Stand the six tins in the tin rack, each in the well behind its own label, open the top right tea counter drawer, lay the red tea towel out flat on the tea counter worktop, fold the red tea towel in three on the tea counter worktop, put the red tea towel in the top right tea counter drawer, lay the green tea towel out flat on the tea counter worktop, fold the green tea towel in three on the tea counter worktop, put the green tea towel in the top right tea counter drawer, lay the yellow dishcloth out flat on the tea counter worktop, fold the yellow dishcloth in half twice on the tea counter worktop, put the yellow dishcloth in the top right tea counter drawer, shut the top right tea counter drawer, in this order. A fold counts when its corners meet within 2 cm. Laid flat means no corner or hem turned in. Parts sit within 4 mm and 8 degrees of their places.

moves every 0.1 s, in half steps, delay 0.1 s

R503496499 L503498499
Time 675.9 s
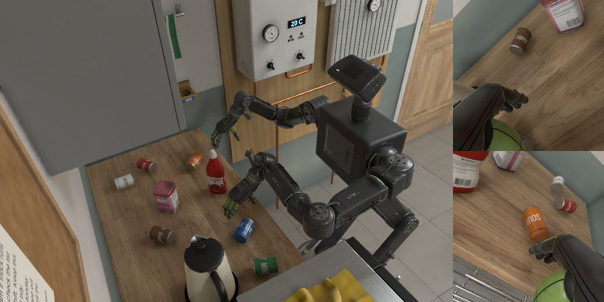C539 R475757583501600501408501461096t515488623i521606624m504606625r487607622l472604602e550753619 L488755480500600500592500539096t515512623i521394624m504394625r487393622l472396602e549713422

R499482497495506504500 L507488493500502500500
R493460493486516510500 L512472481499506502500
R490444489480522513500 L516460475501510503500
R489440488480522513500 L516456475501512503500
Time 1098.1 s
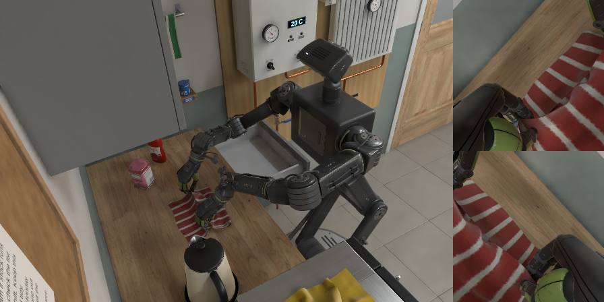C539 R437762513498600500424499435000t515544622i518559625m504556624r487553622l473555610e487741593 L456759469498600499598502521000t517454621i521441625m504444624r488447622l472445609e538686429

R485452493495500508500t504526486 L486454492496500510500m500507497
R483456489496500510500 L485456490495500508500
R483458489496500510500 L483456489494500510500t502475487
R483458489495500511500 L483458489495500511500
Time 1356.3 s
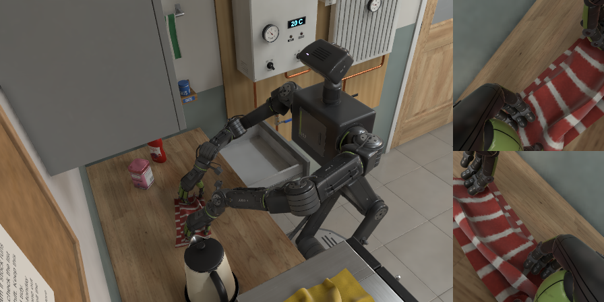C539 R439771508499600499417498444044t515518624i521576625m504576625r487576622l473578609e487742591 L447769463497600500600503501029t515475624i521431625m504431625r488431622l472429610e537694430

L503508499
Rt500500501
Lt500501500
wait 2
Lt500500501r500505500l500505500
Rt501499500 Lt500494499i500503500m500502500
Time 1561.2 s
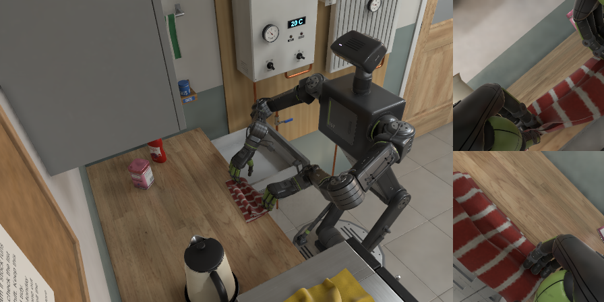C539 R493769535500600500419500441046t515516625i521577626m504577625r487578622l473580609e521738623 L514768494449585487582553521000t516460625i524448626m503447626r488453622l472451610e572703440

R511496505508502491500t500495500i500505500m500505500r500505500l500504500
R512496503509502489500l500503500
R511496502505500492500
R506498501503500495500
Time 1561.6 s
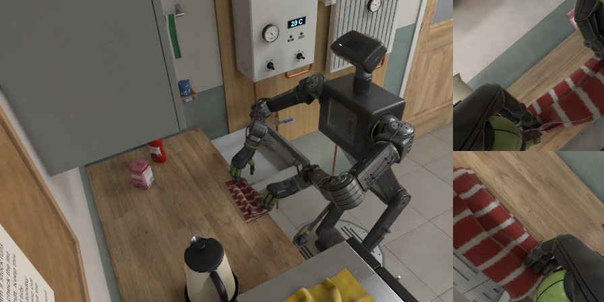C539 R495769536507600505419509442056t515511625i521582626m504582625r487583622l473585609e520738621 L514768494449585487582553521000t516460625i524448626m503447626r488453622l472451610e572703440

hold
hold
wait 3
R503502499
hold
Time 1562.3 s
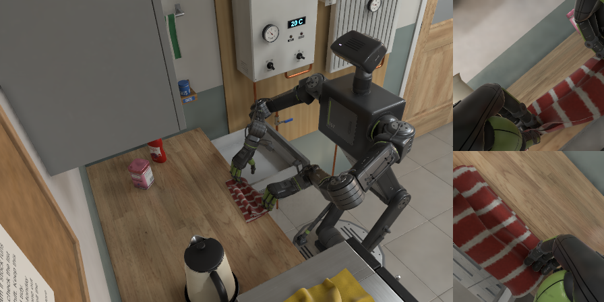C539 R496769536508599506419510442057t515511625i521583626m504583625r487583622l473586609e520738621 L514768494449585487582553521000t516460625i524448626m503447626r488453622l472451610e572703440

R503504499
hold
R503504499
R503504499
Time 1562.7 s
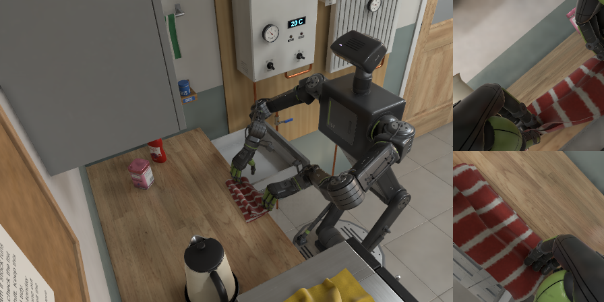C539 R496770536508599506419510442057t515511625i521583626m504583625r487583622l473586609e520738621 L514768494449585487582553521000t516460625i524448626m503447626r488453622l472451610e572703440

R503498499
hold
hold
Rm501501500
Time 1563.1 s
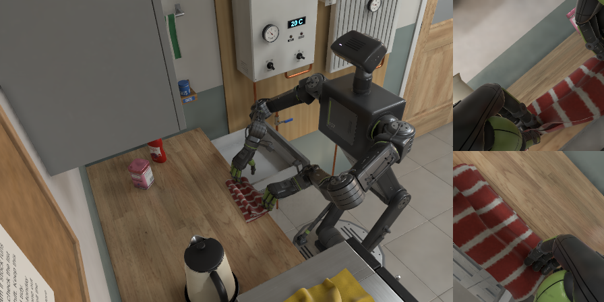C539 R496770536508599506419510442057t515511625i521583626m504583625r487583622l473586609e520738621 L514768494449585487582553521000t516460625i524448626m503447626r488453622l472451610e572703440

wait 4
R500500500
R497500498
R492498495m500501501
R488498493
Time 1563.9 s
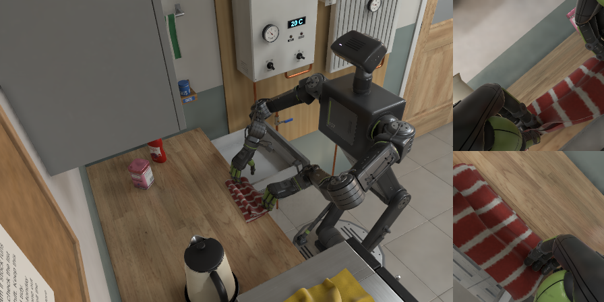C539 R495770535508599506419510442057t515511625i521582626m505582625r487583622l473586609e520738620 L514768494449585487582553521000t516460625i524448626m503447626r488453622l472451610e572703440

R486498492m499501501
R488500493
R488500493m499502500
R487500494
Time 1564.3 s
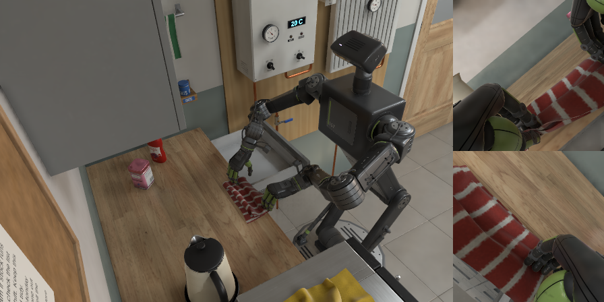C539 R491770534508599506419510442057t515511625i521583626m504582625r487583622l473586609e519738618 L514768494449585487582553521000t516460625i524448626m503447626r488453622l472451610e572703440

R488498493m500503500
R488498493
R490498494
R495498497m500502501
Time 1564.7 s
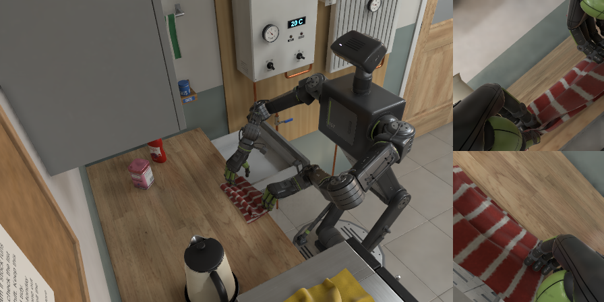C539 R488770532508599506419510442057t515511625i521583626m504583625r487583622l473586609e518738617 L514768494449585487582553521000t516460625i524448626m503447626r488453622l472451610e572703440

hold
hold
hold
R503488502498500503500
R508480505495498508500
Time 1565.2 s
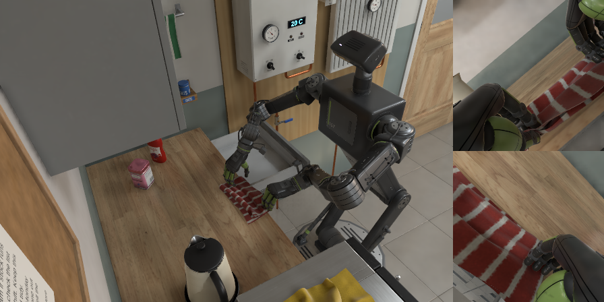C539 R488769532507600505419509442058t515511625i521583626m504584626r487583622l473586609e518738617 L514768494449585487582553521000t516460625i524448626m503447626r488453622l472451610e572703440

R520486513489498514500
R531496519485496521500m500499500
R534502521483496523500m500498499
R529506518482496524500m500499499r500499500l500499500
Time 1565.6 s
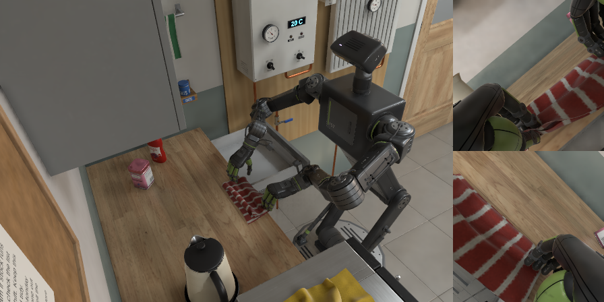C539 R493768535494600496420492440058t515511625i521583626m504584626r487583622l473586609e523739627 L514768494449585487582553521000t516460625i524448626m503447626r488453622l472451610e572703440

R519508512482498524500t500505500i500497500m500499500
R513508506481498523500t500500499i500500499l500499500
R510508504481498523500t501507500i500497500m500497500r500499500l500499500
R508510505481500523500t501500500i500499500m500499500r500499500l500499500
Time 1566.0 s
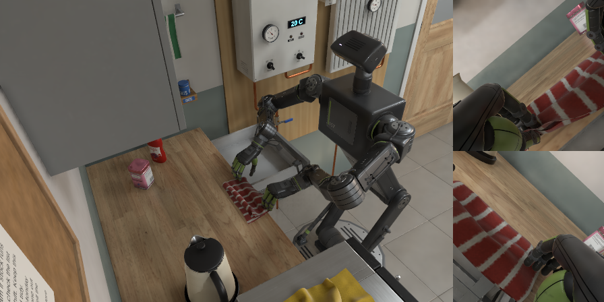C539 R495770537476595482425470441053t515514624i521581625m504582626r487582622l473584609e532741636 L514768494449585487582553521000t516460625i524448626m503447626r488453622l472451610e572703440

R507512504482500524500t500499500i500499500m500498500r500499500
R508514503483498523500t499500500r500498500l500498500
R505518503486498519500t499500500i500499500m500498500e536514518
R503522502488500516500e530514512
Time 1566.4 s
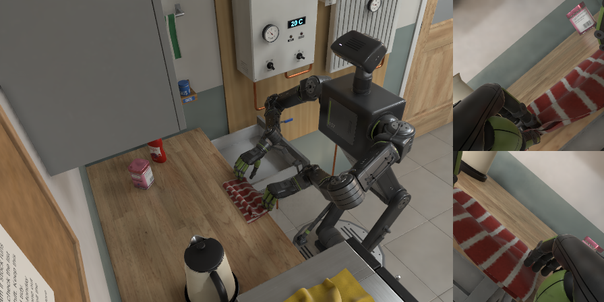C539 R496773537462587470432451446051t515514624i521580625m504580626r487581622l473582609e540744641 L514768494449585487582553521000t516460625i524448626m503447626r488453622l472451610e572703440

R503514499492500509500
hold
R503498499
hold
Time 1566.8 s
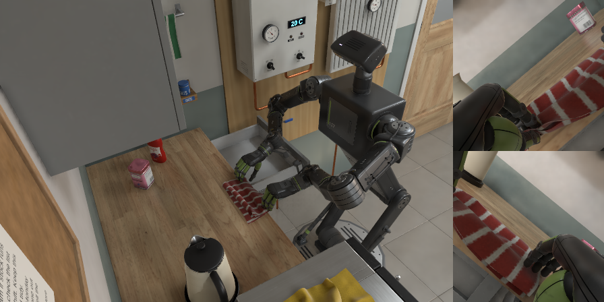C539 R496775537458585467434447447050t515514624i521579625m504579626r487580622l473582609e543746642 L514768494449585487582553521000t516460625i524448626m503447626r488453622l472451610e572703440

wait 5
R503500499
R503502499
hold
R503502499
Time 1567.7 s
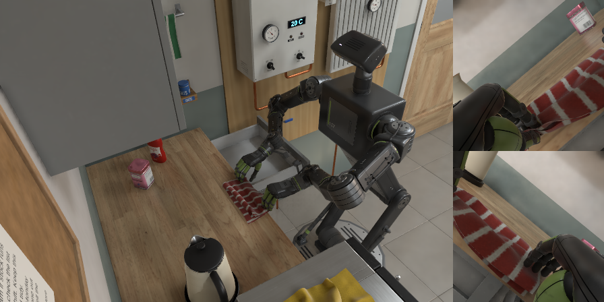C539 R496775537458585467434447447050t515514624i521579625m504580626r487580622l473582609e543746642 L514768494449585487582553521000t516460625i524448626m503447626r488453622l472451610e572703440

hold
R501502498
R501498498
hold
Rm501498500
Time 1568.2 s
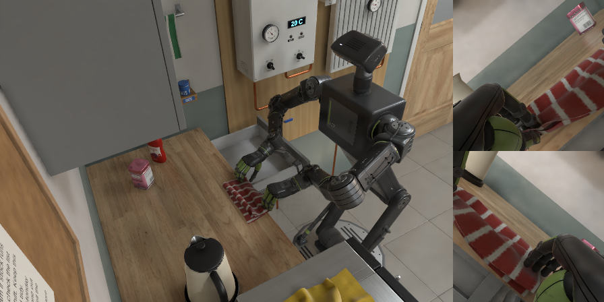C539 R496775537458584467434446448050t515514624i521579625m504580625r487580622l473582609e543746642 L514768494449585487582553521000t516460625i524448626m503447626r488453622l472451610e572703440

hold
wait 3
R499498497 L498496496
R493498496m500499499 L493496496
R492500495 L492496495
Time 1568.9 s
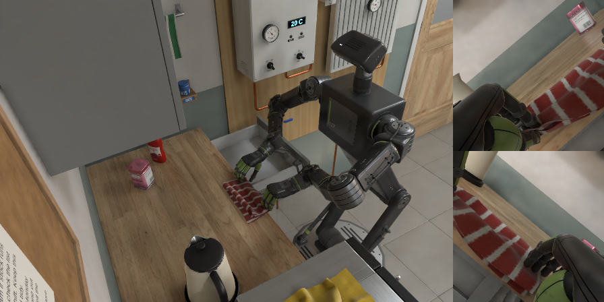C539 R495775537458584467434446447050t515514624i521579625m505579625r487580622l473582609e543746642 L513768494449585487582553521000t516460625i524448626m503447626r488453622l472451610e572702440

R490500494m499500500 L492496495
R492498495 L493496493
R492498495 L493496493
R496494495
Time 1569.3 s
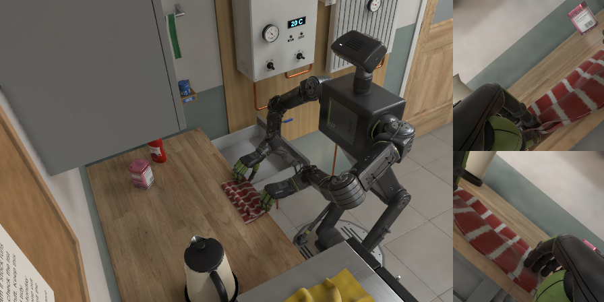C539 R493775536458584467434447447050t515514624i521579625m504579625r487580622l473582609e542747640 L511768493449585487582553521000t516460625i524448626m503447626r488453622l472451610e573702440

R501492498m500500501
R508490503
R511490505
R515492507
